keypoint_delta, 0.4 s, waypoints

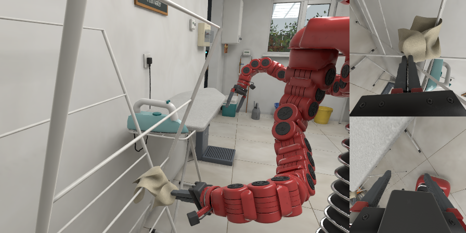R 353 345 1338, -37 90 -23, 83 43 36, 80. L 8 442 618, -63 39 67, -44 -89 10, 2. Camera 1228, 0 29 96, 100 -1 0

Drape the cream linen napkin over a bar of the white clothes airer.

R500500500 L487517504506513499503504499
